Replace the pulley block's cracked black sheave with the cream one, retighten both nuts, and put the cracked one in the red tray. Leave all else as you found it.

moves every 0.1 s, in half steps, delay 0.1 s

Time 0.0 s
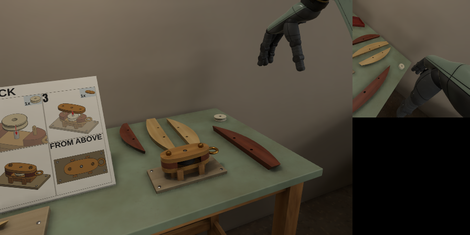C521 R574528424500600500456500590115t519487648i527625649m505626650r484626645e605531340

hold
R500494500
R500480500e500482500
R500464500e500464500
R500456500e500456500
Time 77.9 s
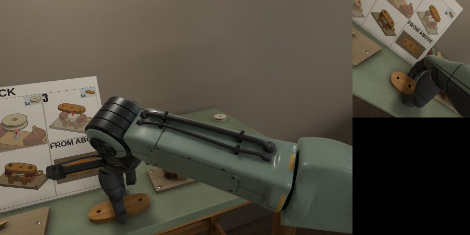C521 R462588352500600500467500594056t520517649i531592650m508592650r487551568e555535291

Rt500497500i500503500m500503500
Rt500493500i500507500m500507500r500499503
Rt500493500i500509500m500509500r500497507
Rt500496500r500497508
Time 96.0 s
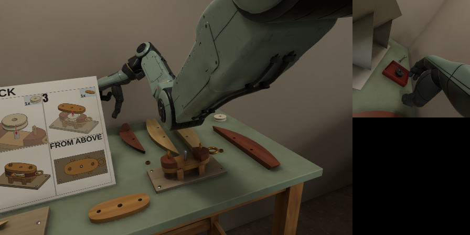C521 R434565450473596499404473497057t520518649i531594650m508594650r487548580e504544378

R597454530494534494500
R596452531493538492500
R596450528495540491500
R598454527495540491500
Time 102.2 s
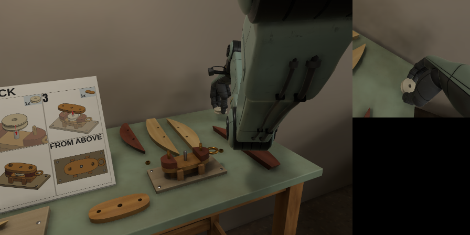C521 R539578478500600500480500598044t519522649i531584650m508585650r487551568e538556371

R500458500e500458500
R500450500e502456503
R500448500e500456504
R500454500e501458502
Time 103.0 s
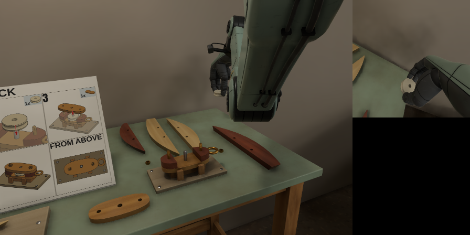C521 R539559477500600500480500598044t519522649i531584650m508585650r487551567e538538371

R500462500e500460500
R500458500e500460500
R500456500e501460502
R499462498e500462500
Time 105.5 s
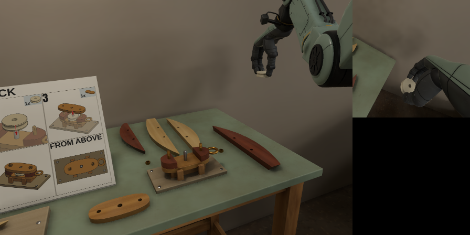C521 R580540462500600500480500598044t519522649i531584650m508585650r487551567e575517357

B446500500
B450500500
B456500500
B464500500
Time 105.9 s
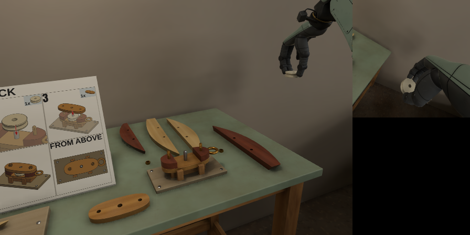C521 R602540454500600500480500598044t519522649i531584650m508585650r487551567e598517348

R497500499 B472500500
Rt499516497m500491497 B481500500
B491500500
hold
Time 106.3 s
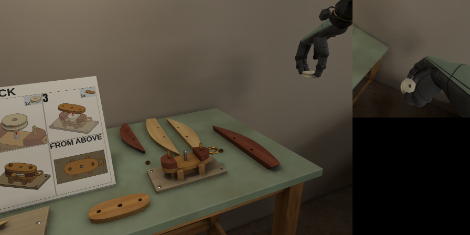C521 R612540449500600500480500598044t519522648i531584650m508585650r487551567e610517343

hold
R467506482
R437512462500498500500
R412520446500496500500
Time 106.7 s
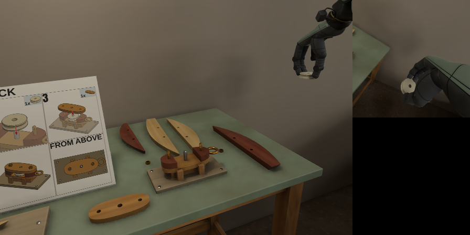C521 R607542447500600500479500598044t518522648i531584650m508585650r487551567e609518342

R394522438500496500500
R385524434500496500500t502516497
R386524433498496501500
R389526434498496501500
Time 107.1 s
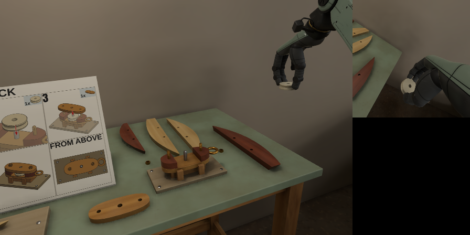C521 R584546433500600501477499597044t518522648i531584650m508585650r487551567e599528330

R389524434498494501500
R387524435498494501500
R387524435498494501500
R386526433498494501500
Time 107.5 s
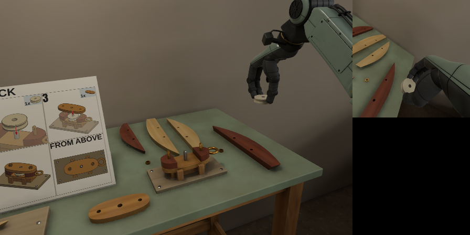C521 R559552419500600501473499596044t519522648i531584650m508585650r487551567e590535319

R387524435500494500500
R387524435500494500500
R387524435498494501500
R387524435498494501500
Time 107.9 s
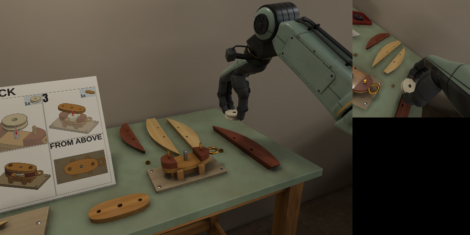C521 R534557404500600501469500595044t519522648i531584650m508585650r487551567e582539309

R387524435498494501500
R391522438
R399520440501496502500
R421516453
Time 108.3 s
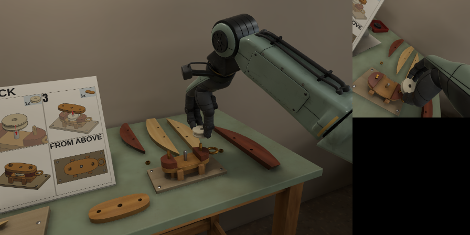C521 R509563390500600500466500594044t519522648i531584650m508585650r487551567e575539303

R447512468498498501500
R475506484
R494502497
hold
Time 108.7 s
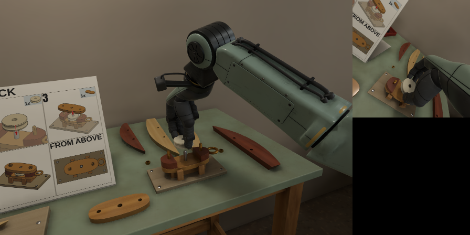C521 R499565384501600500465500594044t519522648i531584650m508585650r487551567e570539300

hold
hold
hold
R503504501
R503508501
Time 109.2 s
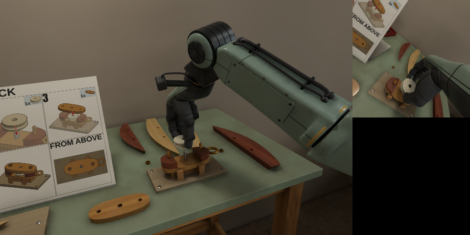C521 R499565384500600500465500593044t519522648i531584650m508585650r487551567e570539300

R503514501
R503520501
R500522500
R500520500
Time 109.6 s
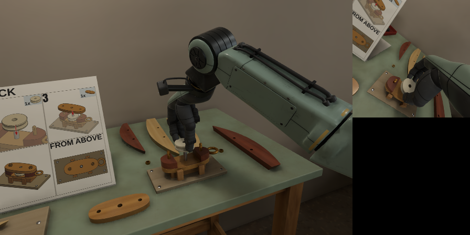C521 R500568384500600500464500593044t519522648i531584650m508585650r487551567e571539300

R500520500
R500522500
R500522500
R500522500
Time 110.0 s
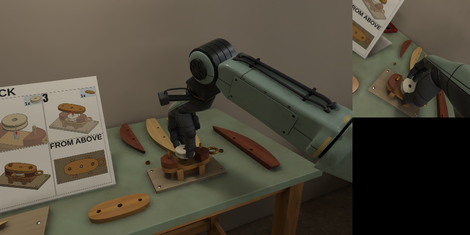C521 R500573384500600500465500594044t519522648i531584650m508585650r487551567e572540299

R500516500
R500512500
hold
hold
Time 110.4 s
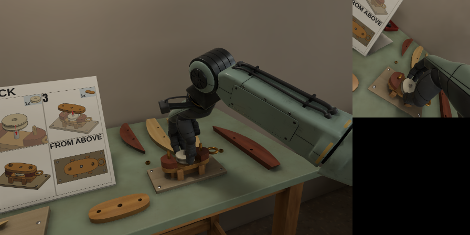C521 R500577384500600500465500593044t519522648i531584650m508585650r487551567e573540298

hold
Rt501508499i500497499m500495499
Rt500499500i500499500m500499500
R499498498i500501500m500501500
R499496498
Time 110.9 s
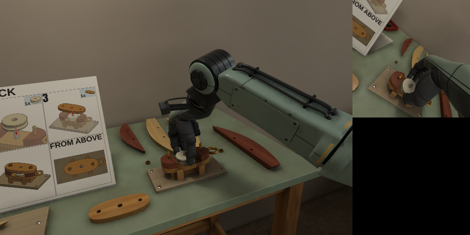C521 R500577384500600500465500593046t519520648i531584650m508585650r487551567e573540298

R500480500t500500499i500501500m500501500
R500462500t500499500i500501500m500501500
R500454500t500495500i500506500m500505500r500500501
R498454497t500492501i500511500m500510500r500498506
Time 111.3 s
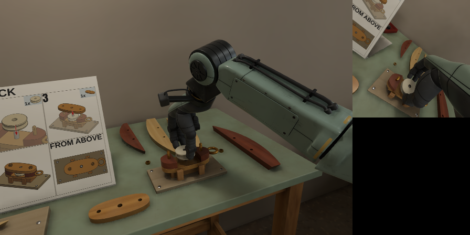C521 R500571384500600500465500594049t519519648i531586650m508587650r487551567e572540299

R482464485500500500500t500491500i500513500m500512500
R464478470t501493500i500511500m500510500r500499506
R441498448t501497500i500506500r500499507
R419516431t501500500r500499506
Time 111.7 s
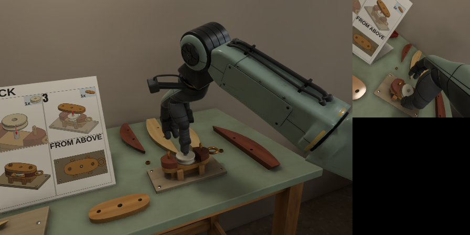C521 R494565380500600500465500594072t519510648i531600650m508600650r487549574e569539299

R410524422500502500500
R409524421t500501500r500500502
R413524423
R422526431
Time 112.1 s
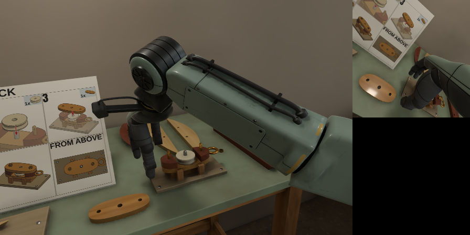C521 R475570362500600500466500594073t520510648i531601650m508602650r487548579e562537294

R443526452498502501500
R467528470
R485516486
hold
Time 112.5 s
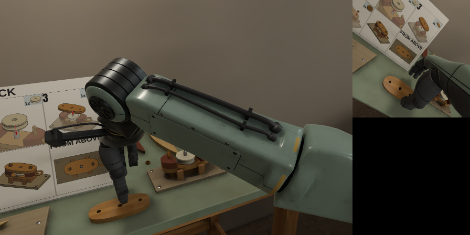C521 R464576353500600500467501594072t520510649i531601650m508602650r487548580e555535291

hold
R501500502
R498504501t500499500i500501500m500501500
R493522499
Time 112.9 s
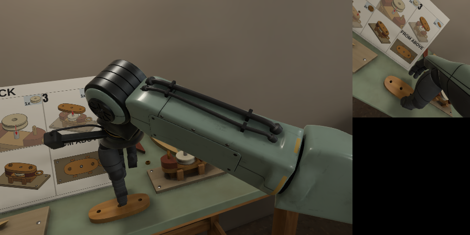C521 R464576353500600500467500594072t520510649i531601650m508602650r487548580e555535291

R486538496
R491542496
R496538498
R500534500
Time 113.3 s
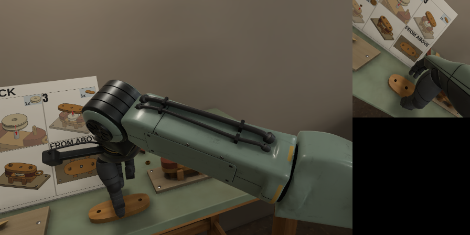C521 R461584352500600499467501594074t520509649i531602650m508602650r487548580e554535291

R502526499
R502514499
R500506500
hold
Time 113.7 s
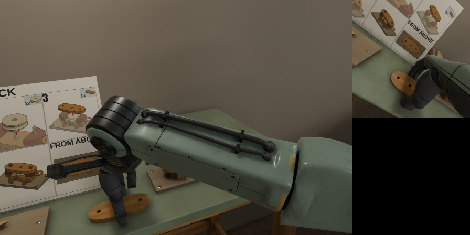C521 R462588352500600500467500594074t520509649i531602650m508602650r487548580e555535291

hold
Rt500503500i500499500m500498500
Rt500506500i500496500m500495500
R500498500
Rt500505500i500495500m500495500
Rt500504500i500495500m500495500
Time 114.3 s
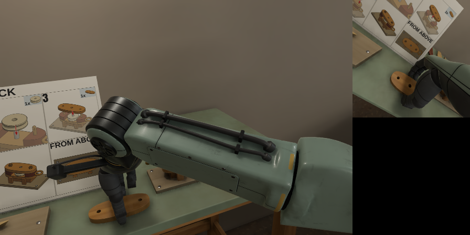C521 R462588352500600500467500594066t520514649i531599650m508598650r487548580e555535291

Rt500504500i500495500m500495500
Rt500504500i500495500m500495500
Rt500504500i500495500m500495500
Rt500499500i500494500m501500500
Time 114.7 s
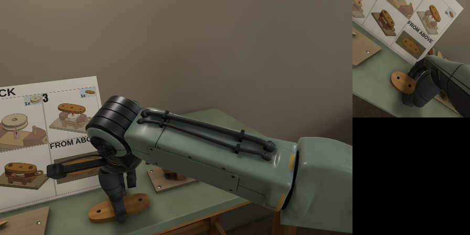C521 R462588352500600500466500594056t520518649i531593650m508593650r487548580e555535291

Rt500503500i500499500m500499500
Rt500509499i499497499m500497499r500500498
Rt501516498i499495499m500493498r500500496
Rt501516498i499493499
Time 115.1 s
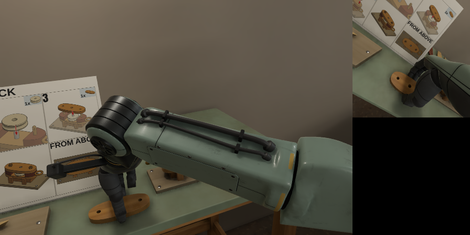C521 R462588352500600500467500594054t520519649i531591650m508592650r487548579e555535291

Rt501516498i499492499m500492498r500500496
Ri499491499r500500497
Rr500500497
Rt501516498r500501497
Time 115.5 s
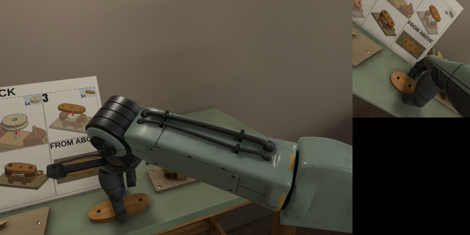C521 R462588352500600500466500594053t520519649i531591650m508591650r487549574e555535291

hold
R500498500r500501497
R500494500
R500490500r500501497
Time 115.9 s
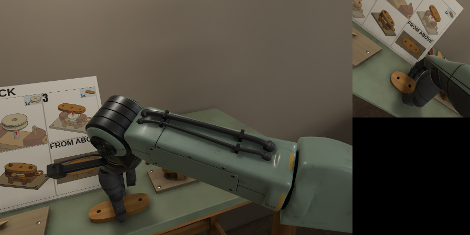C521 R462588352500600499467500594053t520519649i531591650m508591650r487550571e555535291

R500482500
R500474500
R500470500i500492499r500501499
R500470500
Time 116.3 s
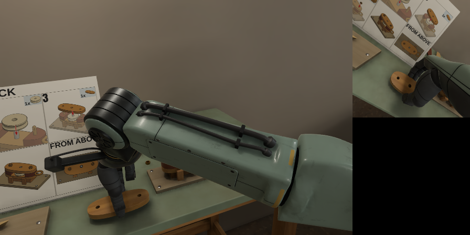C521 R461583352500600500467500594053t520519649i531591650m508591650r487551568e554535291

R500480500
hold
hold
R508472507
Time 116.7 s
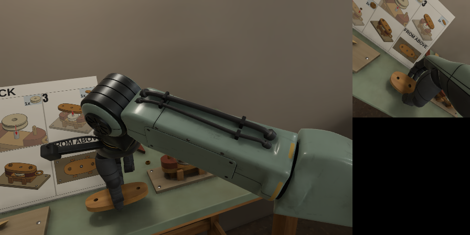C521 R461580352500600500466500594053t520519649i531591650m508591650r487551567e554535291

R519446517
R538440534
R556448551500498500500
R571458565
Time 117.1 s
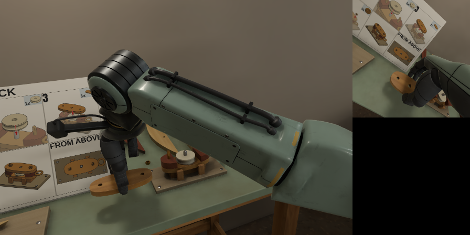C521 R466571356500600500467500594053t520519649i531591650m508591650r487551567e555535293

R579468575
R583478577501498497500
R585486576
R581490574
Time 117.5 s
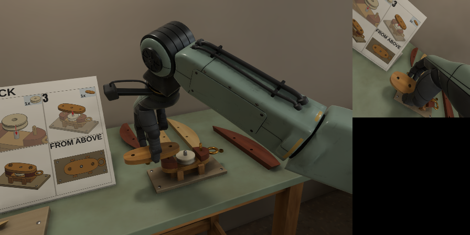C521 R483564372500600500465500594053t520519649i531591650m508591650r487551567e563537298

R573492569500500500500
R557494553
R538496534
R519498517
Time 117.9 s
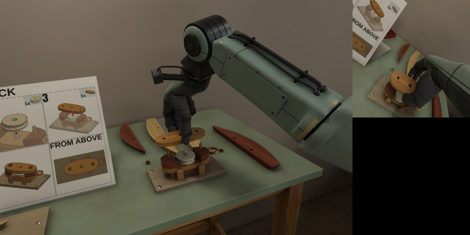C521 R499562386500600499464501593053t520519649i531591650m508591650r487551567e569537303

hold
hold
hold
R497504490
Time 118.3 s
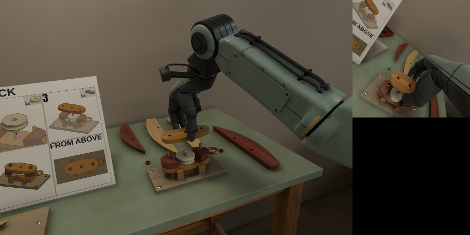C521 R501562389500600500465500594053t520519649i531591650m508591650r487551567e570537304

R495508482500502500500
R494512478
R495516480
R496516489
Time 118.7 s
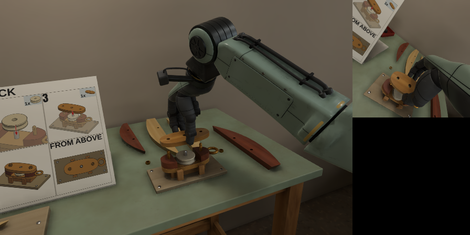C521 R500563386500600500465500594053t520519649i531591650m508591650r487551567e570538301

R498516497
R500516500
R500516500
R500516500
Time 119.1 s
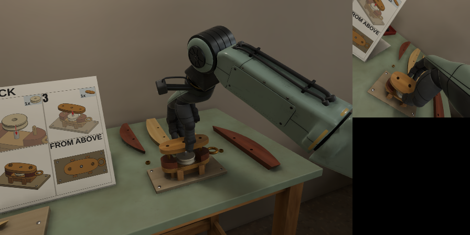C521 R500567384500600500465500594053t520519649i531591650m508591650r487551567e571539300

R502518499
R500518500
R500516500
R500514500
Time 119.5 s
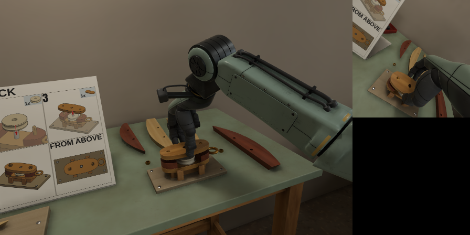C521 R500571384500600500465500594053t520519649i531591650m508591650r487551567e572540299

R500510500
hold
R500502500
Rt502516498i499492499m499492499
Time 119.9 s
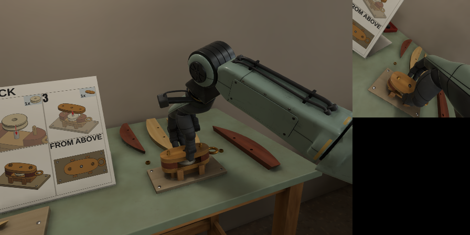C521 R500573384500600500465500594053t520519649i531591650m508591650r487551567e572540299

hold
Rt502512498i499494499m500494499
R499500498t501504500i500498500m500498500
Rt500499500i500501500m500500499
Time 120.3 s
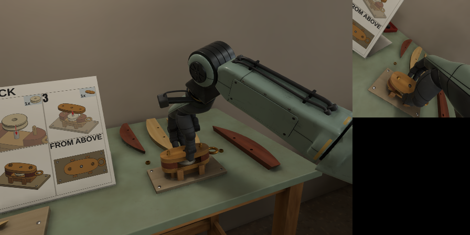C521 R500573384500600500465500594053t520519649i531591650m508591650r487551567e572540299

R500500500m500501499
R500496500t500499500i500501500
R500480500i500501500m500501500
R500462500t500497500i500503500m500503500
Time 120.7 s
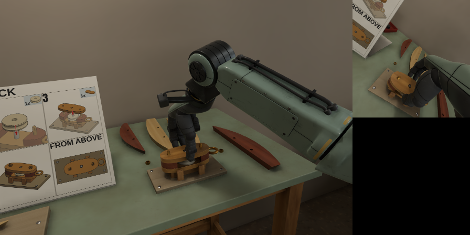C521 R500571384500600500465500594057t520517649i531593650m508593649r487551567e572540299

R500458500t500494500i500507500m500507501r500499503
R500466500t500493500i500508500m500508500r500497507
R500482500m500506500r500498509
Rt500498500r500498507
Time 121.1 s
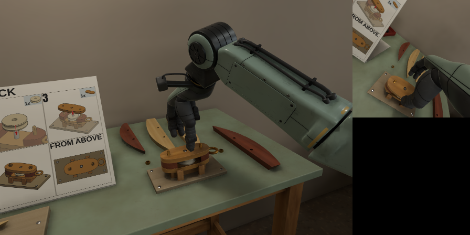C521 R500564384500600500465500594070t519511649i531600650m508600650r487549572e571539300

Rr500500505
Rr500500503
hold
Rt500498500i498504500m500494499
Rt500491501i495512501m498475488
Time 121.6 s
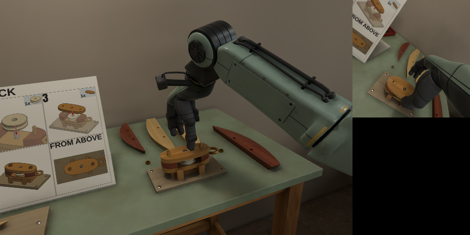C521 R500564384500600500465500594072t519510649i531601650m508602650r487549579e570539300

Rt500483500i492519500m498459467
Rt501483499i493517498m500461449
Rt500486498i497510498m499479459
Ri497506498m500492478
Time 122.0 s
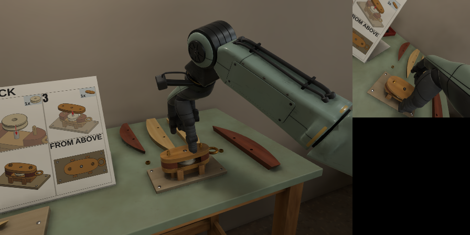C521 R500564384500600500465500594076t520495649i526619651m507561616r487549579e570539300

Ri497505498m501497492
Ri496502499m501499494
Rt500506501i497498500
R505494504500494500500t500509501i499495501
